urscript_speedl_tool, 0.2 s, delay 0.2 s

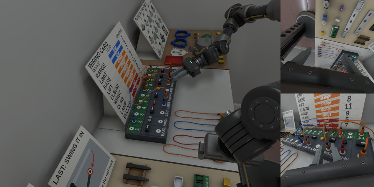R 120 665 949, -90 34 -27, -29 0 96, 25. L 172 495 339, 10 91 41, -97 0 23, 100. Base. Camera 739, -5 63 78, 100 8 0

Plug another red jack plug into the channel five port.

speedl(in_tool([0.093, 0.028, -0.112, -0.42, -0.37, 0.20]), a=5) # right
rq_move(198) # right
speedl(in_tool([0.000, 0.000, 0.000, 0.00, 0.00, 0.00]), a=5) # left
rq_move(23) # left
set_base([0.000, 0.000, 0.00])
